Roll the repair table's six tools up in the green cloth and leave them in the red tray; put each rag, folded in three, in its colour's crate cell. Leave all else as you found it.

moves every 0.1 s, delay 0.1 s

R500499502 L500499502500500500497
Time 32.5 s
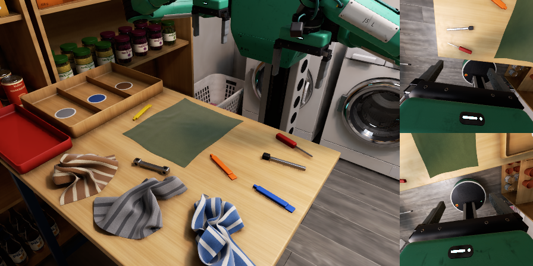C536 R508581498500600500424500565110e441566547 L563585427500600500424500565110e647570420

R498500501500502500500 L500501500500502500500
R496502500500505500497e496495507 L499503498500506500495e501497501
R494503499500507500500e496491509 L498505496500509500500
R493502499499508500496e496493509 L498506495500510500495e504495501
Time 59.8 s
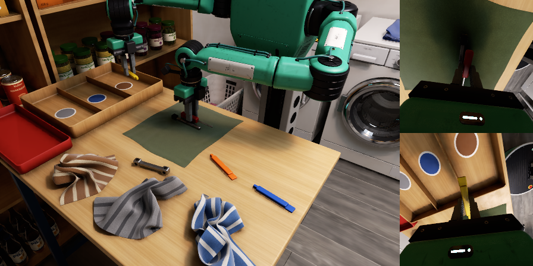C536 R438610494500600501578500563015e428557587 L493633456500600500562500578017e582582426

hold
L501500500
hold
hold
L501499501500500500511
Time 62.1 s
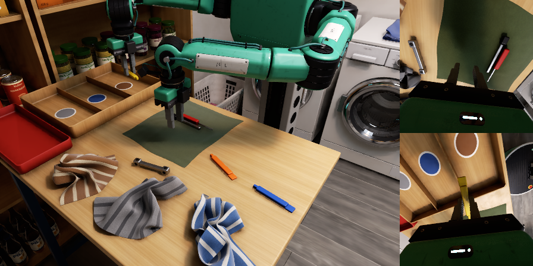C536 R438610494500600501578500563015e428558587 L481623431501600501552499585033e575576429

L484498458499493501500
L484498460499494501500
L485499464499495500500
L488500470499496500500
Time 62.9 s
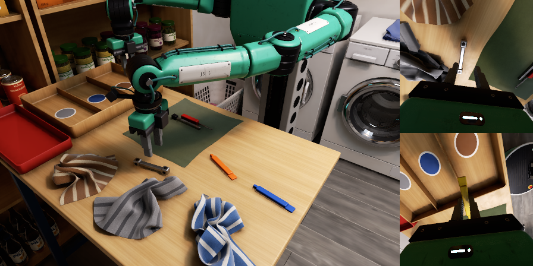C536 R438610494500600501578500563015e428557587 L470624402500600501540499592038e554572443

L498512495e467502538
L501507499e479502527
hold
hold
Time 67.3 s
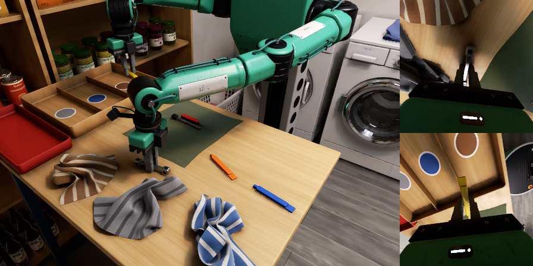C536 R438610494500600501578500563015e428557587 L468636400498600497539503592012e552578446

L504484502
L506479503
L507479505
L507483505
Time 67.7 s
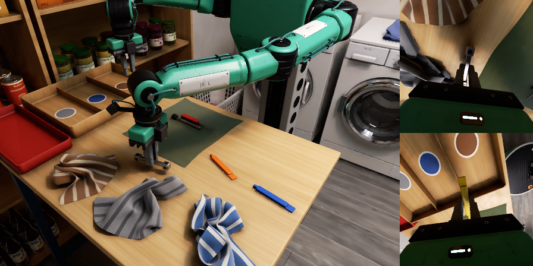C536 R438610494500600501578500563015e428557587 L468631400498600497539503592012e554576443

L507488507
L509493514500501499500
L512496522501504499500
L516497530501506500500e521503483
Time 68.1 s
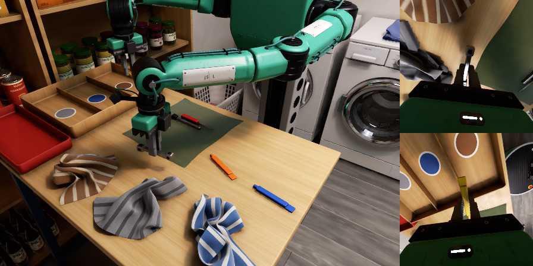C536 R438610494500600501578500563015e428557587 L471626404498600497540503592012e560574438

L519498535501507500500e523502483
L521498541501508499500e521503486
L521498544501508499500e518505489
L519497544501508499500e514503492
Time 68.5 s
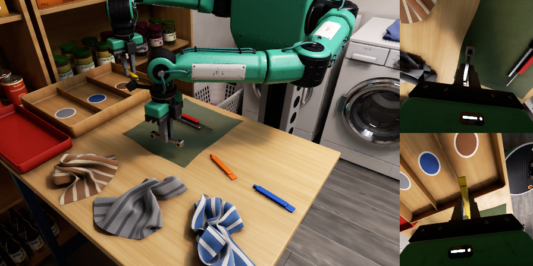C536 R438610494500600501578500563015e428557587 L478626419498600498549502587012e572575430

L518498543502508499500e509503495
L516499539502507499500e506505497
L514497534501506499500e504502498
L512500528501504499500e502503499
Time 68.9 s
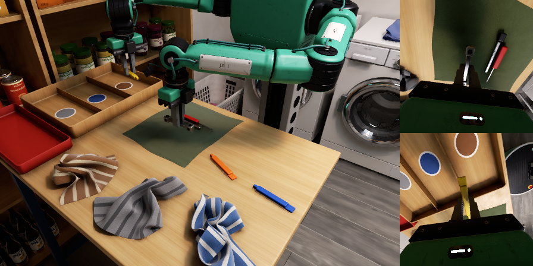C536 R438610494500600500578500563015e428556587 L485625437499600499559501581012e578576427

L509500521501502500500e502501499
L508504516501501500500e500504500
L507508512
L505511508
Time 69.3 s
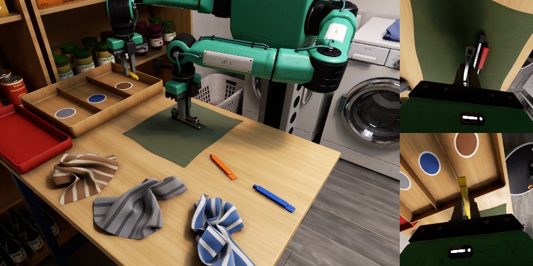C536 R438610494500600501578500563015e428557587 L489626447500600500562500578012e580577426

L503511504
L502510502
L502510501
L502509501
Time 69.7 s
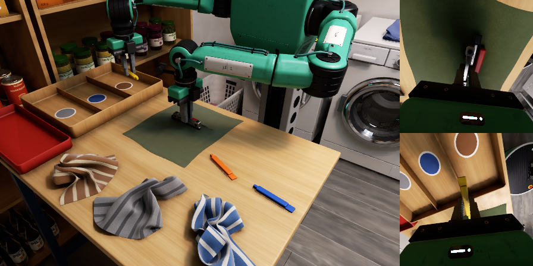C536 R438610494500600501578500563015e428557587 L490631450500600500562500578012e580580426

L501507501
hold
hold
L501502500
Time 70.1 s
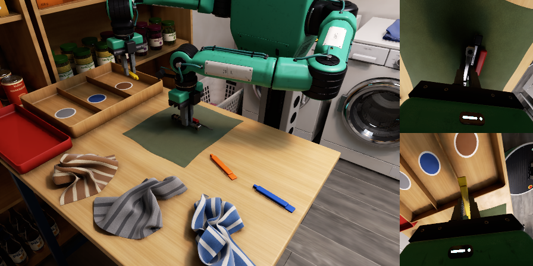C536 R438610494500600501578500563015e428557587 L490634450500600500562500578012e580582427

hold
hold
L501500500500500500507
L501499500
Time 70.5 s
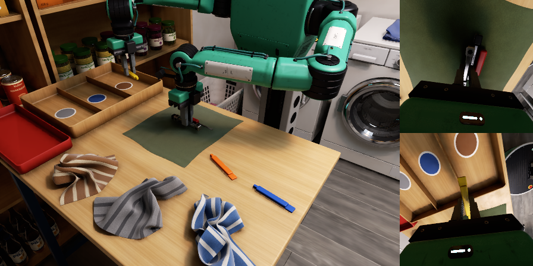C536 R438610494500600501578500563015e428557587 L490634450500600500562500578012e580582427

L501498500
hold
hold
hold
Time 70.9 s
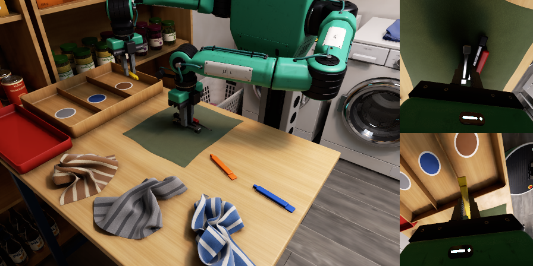C536 R438610494500600501578500563015e428557587 L490634450500600501562500578019e580582427

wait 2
L501499500
L500499499
hold
L500499500
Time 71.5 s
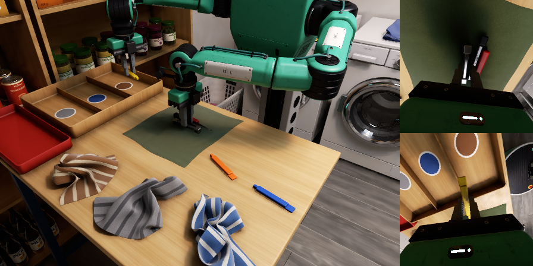C536 R438610494500600501578500563015e428557587 L490634449500600501562500578019e580582427

hold
hold
L503489499
L504478498
L505476497
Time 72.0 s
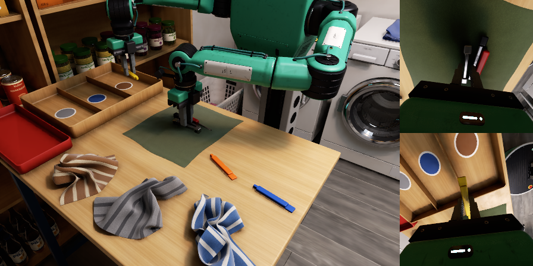C536 R438610494500600501578500563015e428557587 L490632449500600501562500578019e580581427

L505480496500500500505
L507488491500501500500
L510496486500503500500e511495495
R505499498500499500500 L515500478500504500500
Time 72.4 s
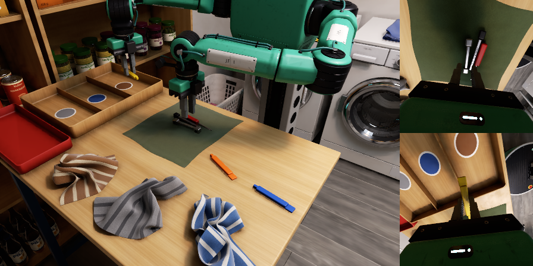C536 R438610494500600501578500563015e428557587 L492624447500600500563500578024e582577425

R510499495 L518500471500506500504
R516501491500498500500 L519499465500508500500
R521502487500497500500 L520498460500509500504
R526503484500496500500 L521498458500509500500
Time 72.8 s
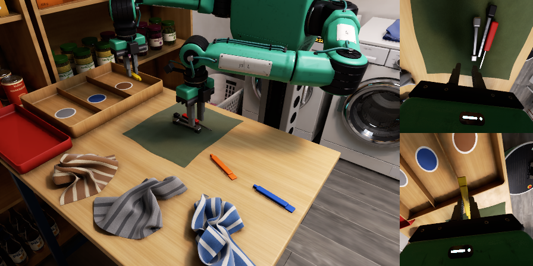C536 R441610492500600500577500564015e429557584 L499624434500600500570500572028e591576422

R529503482499496500500 L522499459500509500503
R533504479499496500500 L520499461500509500500e519496495
R537504477500495500500e508498468 L518498464499508500500
R538504475500495500500 L516498469499506500500
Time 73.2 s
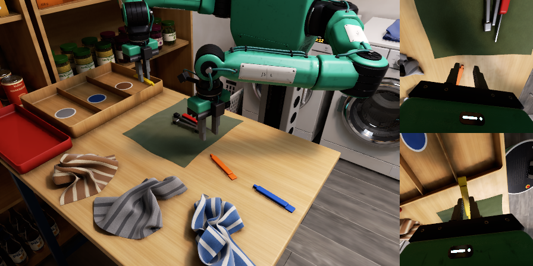C536 R454612484500600500573500569015e431558574 L508624416500600501579499561035e601576419

R539504474500495500500 L514500476500505500500
R538507476500495500500 L512506482500504500500
R536506476499495500500 L510508486499503500504
R534507477499496500500 L508512492
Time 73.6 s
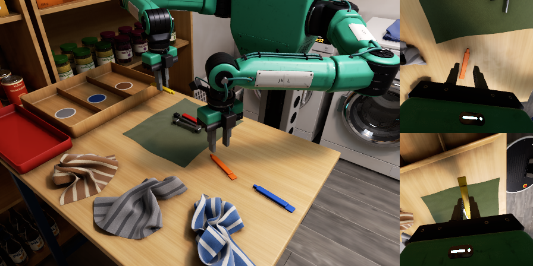C536 R471615473500600501567500574015e436557559 L514625405500600501584499555035e606575418

R532507478500497500500 L506514496500501500500
R529507480 L503515499
R525508483499499500500 L501514500
R520511485 L500512501
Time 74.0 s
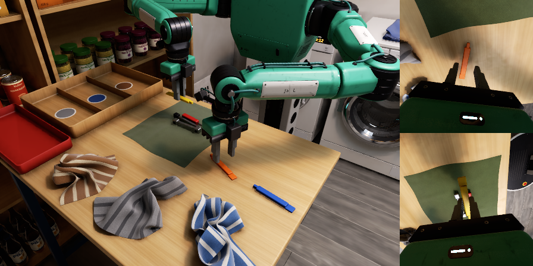C536 R485618463499600501564500577015e443559546 L517631402500600501585499553039e608578418

R516514486 L500511502
R512515490e509507486 L500508501499500500503
R509515494e508506488 L500505501
R506514498 L500501502500500500497
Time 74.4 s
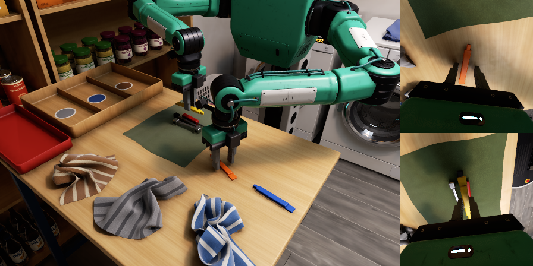C536 R493625457499600500563500578015e448562538 L517636402500600500585500553042e608580418

R503512501
R500509502 L500498501500500501497
R499507502 L500499501500500500497
hold
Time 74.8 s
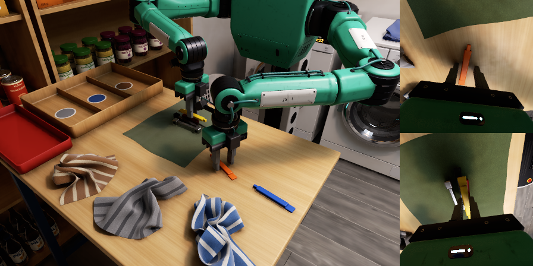C536 R494630456500600500563500578015e449565536 L517637402500600500585500553037e609581418

R500500501 L500499502
R500499501
hold
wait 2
R499499502
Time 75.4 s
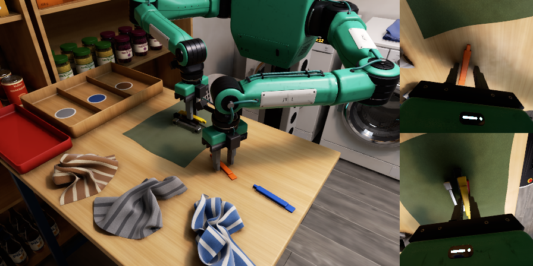C536 R494631456499600500563501578015e448565536 L517637402500600500585499553036e608581418

L499499502
R499499502
hold
hold
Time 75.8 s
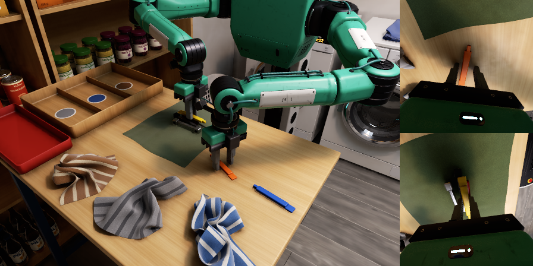C536 R493631456500600500563501578015e448565537 L516637402500600500585499553036e608581418

hold
R500499501500500500509 L500498501500500500497
hold
L500499502500500501497
hold
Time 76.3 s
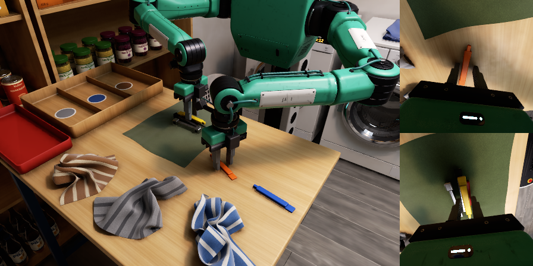C536 R493631456500600500563500578024e448565537 L516637402500600501585499553033e608581418

L501499501500500500497
hold
L500499501499500500497
hold
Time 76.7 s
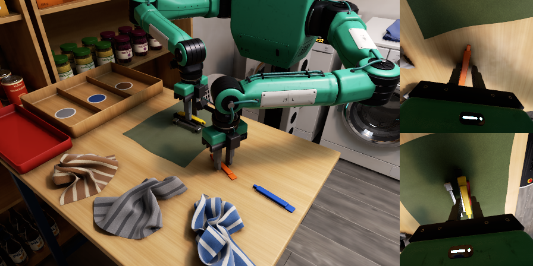C536 R493631456500600500563500578024e448565537 L517637402500600501585500553027e609581418

L500498502500500500497
hold
L500499501500500500497
hold
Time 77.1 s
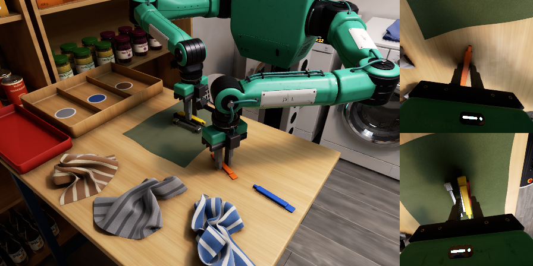C536 R493631456500600500563500578024e448565537 L516637402500600500585500553021e609581418

L500499501500500500497
hold
L500499501500500500497
hold
L500499502500500500497
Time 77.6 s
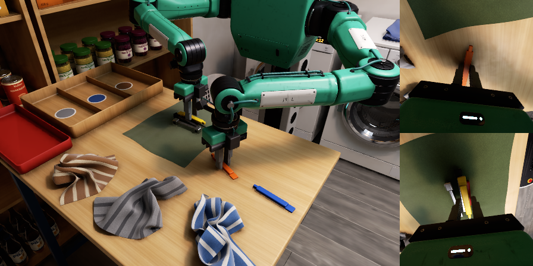C536 R493631456500600500563500578024e448565537 L516637402500600501585500553015e609581418

L500499502500500500497
hold
L501499501500500500497
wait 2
R499490503 L499492502
R498482504 L499485502
R496479505 L498480502
R495480507 L498478502
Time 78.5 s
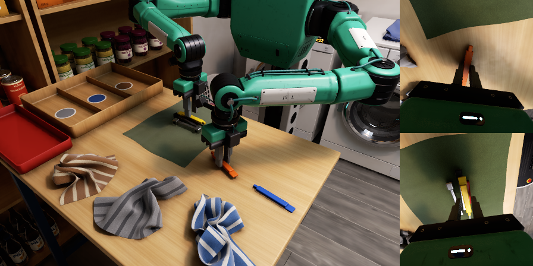C536 R493628457500600500563501578024e448563538 L516634402500600501585500553015e608580418

R493484510 L498481503
R490489514 L497486504
R486492519 L496490507499499500500
R481493525 L494493511499497500500
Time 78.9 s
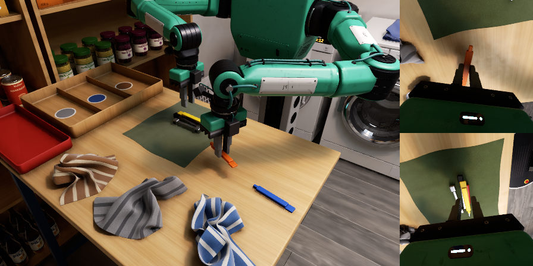C536 R490621461500600500563501578024e445560542 L515627403500600501585500553015e607577418

R479494530 L492495518500495500500
R477494533 L490495524500493500500e488497502
R475494535 L487496529500492500500
R475495536 L485496533500491500500
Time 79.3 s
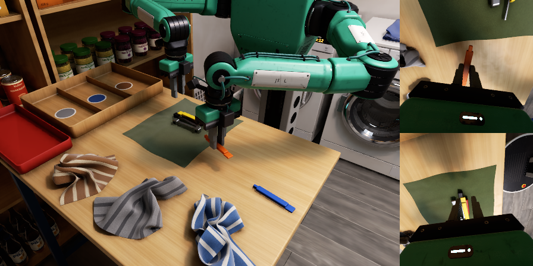C536 R480618472499600500563501578024e437559555 L511625410500600500581500559015e604576419

R474496536 L484496536500490500500
R474495534 L483495537501489500500
R477494531e492498533 L483496537501489500500
R480495527e494498530 L484497536500490500500
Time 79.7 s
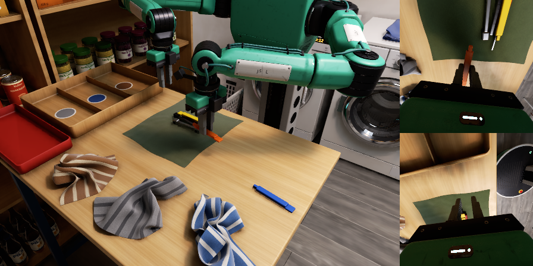C536 R468617488500600499563501578024e431559573 L504623425500600500571500571015e597576420

R485497522501500500500e496500523 L484498533500492500500
R489498516 L485499530500493500500
R495498509 L487499526500495500500e479499508
L488499521501497500500e483498507
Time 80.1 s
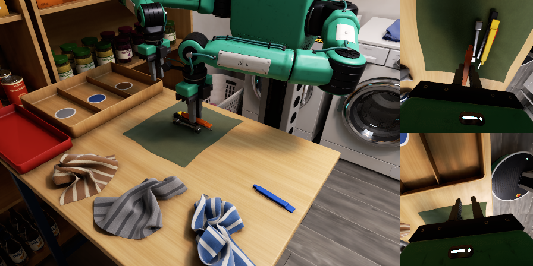C536 R461615497500600500563500578024e428558584 L496622439500600500561500580015e588576423

L489502517501498500500
L490507514
L492510511
R501499500 L494512509
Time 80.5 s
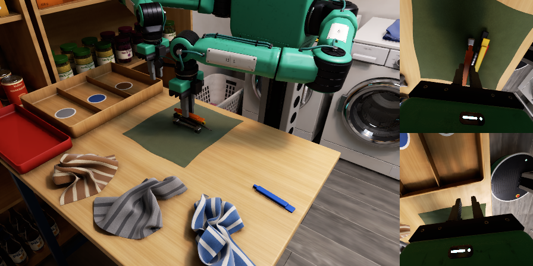C536 R460615498500600500563500578024e428558585 L490624447500600501558499582015e581576426

L498512504
L501510501
L501508500
L501507500
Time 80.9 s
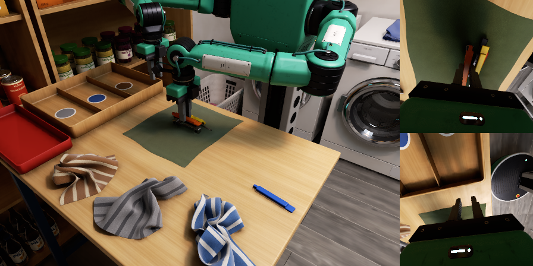C536 R460615498500600500563500578024e428558585 L489629449500600501558499581015e579579427

hold
hold
L501499501
hold
hold
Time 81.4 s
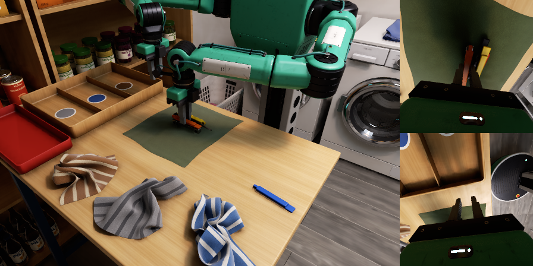C536 R460615498500600500563500578024e428558585 L488631449500600501558499581015e579581427

hold
R502499500 L502499500
L502499499
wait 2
R501499500
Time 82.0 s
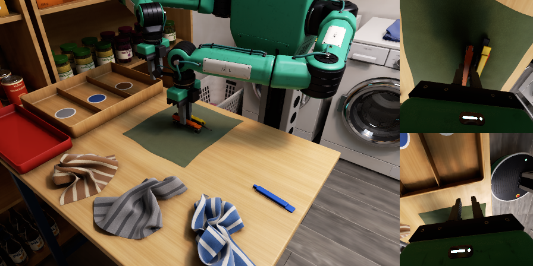C536 R460615498500600500563500578024e428558585 L489632449500600501558499581015e579581427

hold
L501499501499500500506
hold
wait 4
L503489499
